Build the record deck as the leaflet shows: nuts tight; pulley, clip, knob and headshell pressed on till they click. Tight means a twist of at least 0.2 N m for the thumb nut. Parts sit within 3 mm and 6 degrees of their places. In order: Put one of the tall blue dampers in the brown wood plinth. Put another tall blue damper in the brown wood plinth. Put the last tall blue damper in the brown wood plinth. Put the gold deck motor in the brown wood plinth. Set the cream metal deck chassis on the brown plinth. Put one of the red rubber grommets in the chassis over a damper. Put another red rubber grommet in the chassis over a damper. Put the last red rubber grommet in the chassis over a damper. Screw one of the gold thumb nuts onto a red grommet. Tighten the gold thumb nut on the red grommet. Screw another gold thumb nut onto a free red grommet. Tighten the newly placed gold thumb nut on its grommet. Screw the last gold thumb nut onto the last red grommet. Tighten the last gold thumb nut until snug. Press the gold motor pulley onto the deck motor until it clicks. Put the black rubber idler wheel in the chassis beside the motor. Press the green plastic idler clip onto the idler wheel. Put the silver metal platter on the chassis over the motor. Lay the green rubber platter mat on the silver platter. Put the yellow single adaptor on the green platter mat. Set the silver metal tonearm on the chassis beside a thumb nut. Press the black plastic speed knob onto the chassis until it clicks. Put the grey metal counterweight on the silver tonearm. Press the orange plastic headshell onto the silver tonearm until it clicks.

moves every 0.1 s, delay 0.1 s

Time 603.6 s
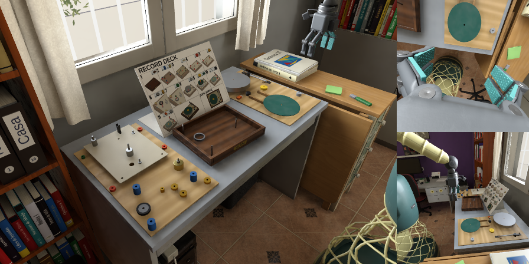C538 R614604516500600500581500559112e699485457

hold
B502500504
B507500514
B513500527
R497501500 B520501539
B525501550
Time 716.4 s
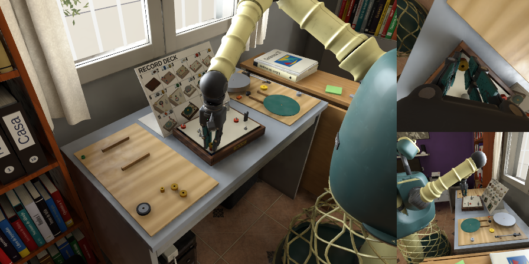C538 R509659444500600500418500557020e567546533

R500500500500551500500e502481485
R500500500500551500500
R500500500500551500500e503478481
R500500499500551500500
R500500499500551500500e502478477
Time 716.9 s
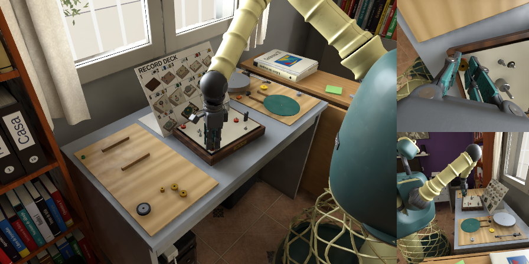C538 R509659444500600499503501600020e569534523

R500500499500550499500
R500500500500550499500e503477472
R500500499501551500500e504476469
R500500499501551500500
R500500499500551500500e504476464
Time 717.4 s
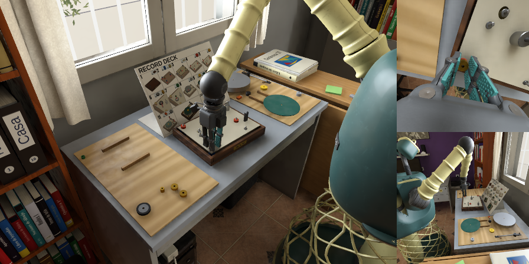C538 R509659444500600499584500553020e571521508

R499500499501551500500
R499500499501551500500e504479460
R500500499501547500514
R500500500500528500512
R499500500500509500500
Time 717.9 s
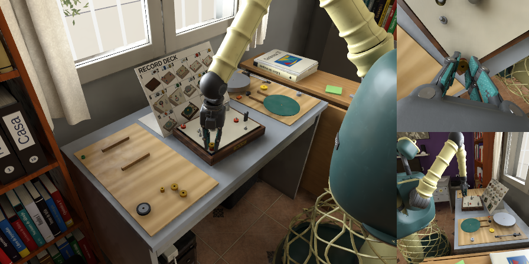C538 R509660444500600500597500475030e573512492

hold
R500500500500496500500
R501499499500478500500e498507517
R501499499500459500500e496515533
R500500500500451500500e495521539
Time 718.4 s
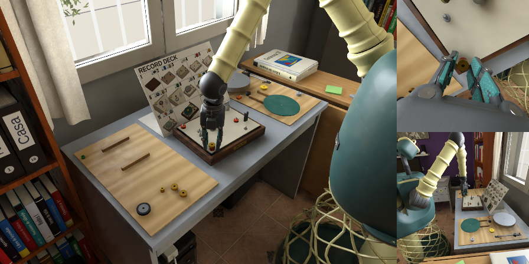C538 R509659444500600500600500495032e573512493

R500501500500449500500
R500500499500449500500e495524536
R500500499500449500500
R500500501500449500500e496525532
R500500500500450500500
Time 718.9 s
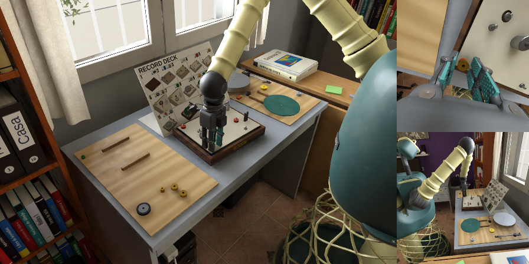C538 R509659444500600500560500580032e570524513

R500500499500450500500e496525527
R500500499500449500500
R500501500500449500500e497523522
R501500500500450500500
R500500500500450500500e497522518
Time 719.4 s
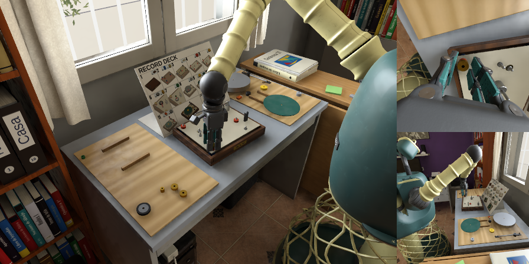C538 R509659444500600500467500594032e568538527

R500500499500449500500
R500501500500449500500e497521515
R501500500500449500500
R500500500500449500500e498519512
R500500499500450500500e498520512
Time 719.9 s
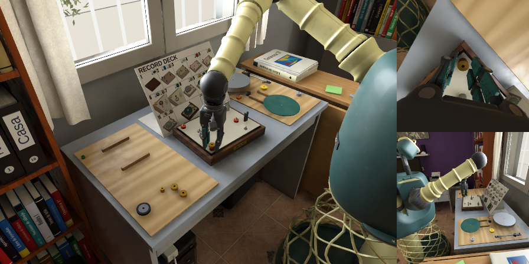C538 R509659444500600500403500524032e567549536

R500501500500450500500
R500500500500449500500e498516509
R500500500500449500500e498518509
R500501500500449500500e498516507
R500500500500449500500e499514507
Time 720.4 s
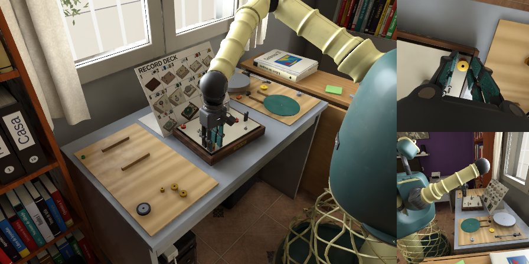C538 R509659444500600500426500433032e566559541

R500500500500453500500e498514505
R500500500500471500500
hold
R500500499500499500500
R500500499500500500468
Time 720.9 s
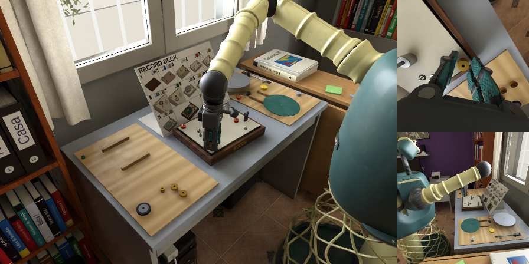C538 R509659444500600500472500404032e565564544

hold
hold
hold
hold
hold
R500500500500522500500e500495497
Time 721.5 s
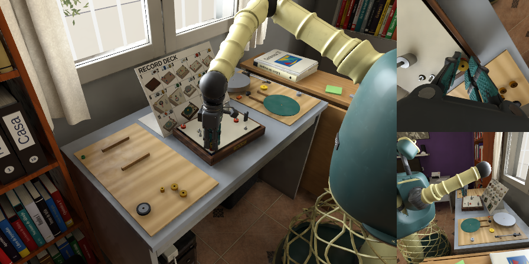C538 R509659444500600500472500404020e565564544

R500500500500543500500e501489495
R500500499500550500500e501486493
R500500499500550500500e501485492
R500499499500550500500e501485492
R500499499501550500500e501485491
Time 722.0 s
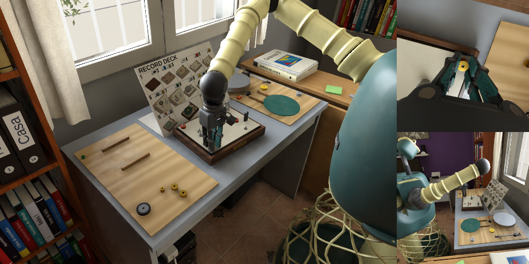C538 R509660444500600500411500454020e566557540

R500499499500550500500
R500499500500550500500e502482490
R500499500500550500500e501483489
R500499499500550500500e502482488
R500499499500551500500
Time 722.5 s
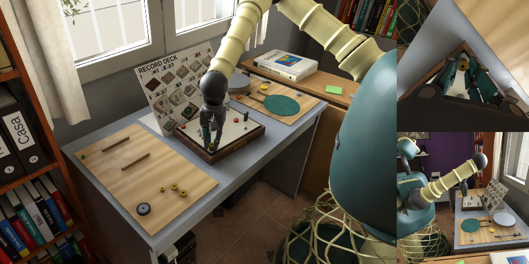C538 R509660444500600500408500538020e567549536

R500499499500551500500e502480485
R500499499500550500500
R500499499500550500500e502479482
R500499499500550499500
R500499500500550500500e503478479
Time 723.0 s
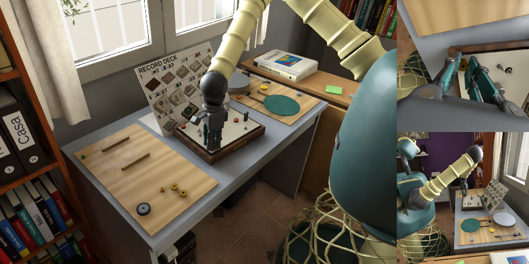C538 R509660444500600500489500599020e568535525

R500499500500550500500
R500499500500550500500e504477475
R500499499501550500500e504477473
R500499499501547500500
R500499499500530500500
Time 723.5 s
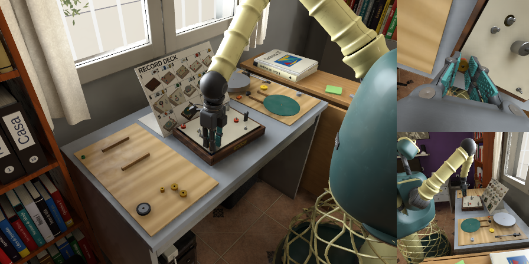C538 R509660444500600500569501573020e570526515

hold
hold
hold
R500499500500501500500
R500499500500504500500
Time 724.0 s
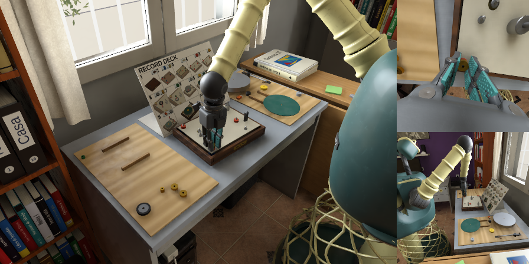C538 R509660444500600500585500553020e571522509

R500499500500520500500e502492488
R500499500500535500500
R500499500501527500500e502488482
hold
hold
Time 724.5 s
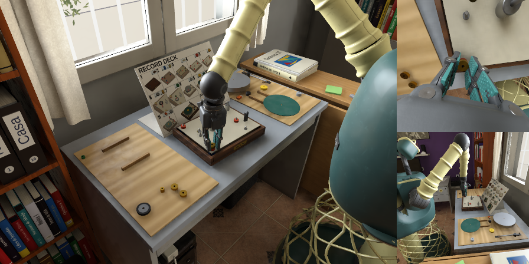C538 R509660444500600500598500522021e571518503

hold
R500499500500501500515
R500499500500501500511
hold
hold
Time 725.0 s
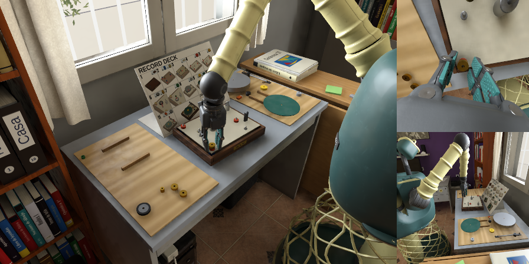C538 R509659444500600500598500520034e571518503

R500495499
R499486497500499500500
R493484488500495500504
R485492473500488500500
R478502463500483499500e476516486
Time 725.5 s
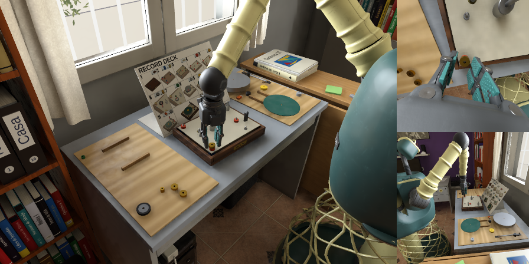C538 R507654440500600500597500526036e571517501

R477506459500482500500e471521484
R478509459500482500500e471522481
R479511459500482500500e472522478
R478512458499482500500e473524478
R478511459499482501500e474524478
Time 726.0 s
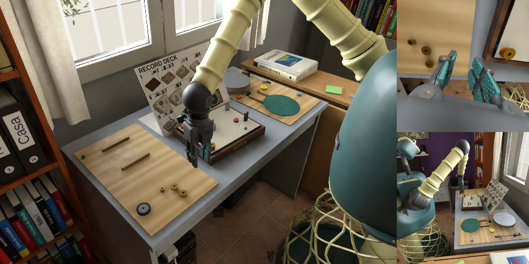C538 R496658420501600501584499554036e558527492

R479512461499483501500e475525477
R481514464500484501500e477525478
R485514473500488501500
R492514487500494501500
R498510496
